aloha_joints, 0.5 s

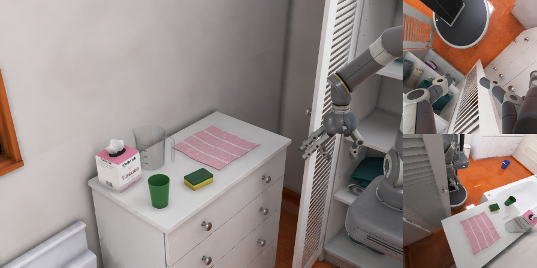R joints 55 -2 29 138 -19 55 -75, 338 -154 936, -7 -4 -100, 79 61 -8, 60, tips 0 -51 176, 30 125 157, 0 32 178, -30 125 157. Torso joints 693. Camera -212 1216 1816, 57 -65 -49, -76 -66 -1
[0.960, -0.033, 0.506, 2.402, -0.324, 0.953, -1.317, 0.39, 0.000, -0.051, 0.176, 0.030, 0.125, 0.157, 0.000, 0.032, 0.178, -0.030, 0.125, 0.157, 0.693]

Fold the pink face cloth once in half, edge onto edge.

[0.879, 0.019, 0.576, 2.399, -0.318, 0.883, -0.779, 0.25, 0.000, -0.038, 0.175, 0.030, 0.124, 0.157, 0.000, 0.023, 0.177, -0.030, 0.124, 0.157, 0.693]
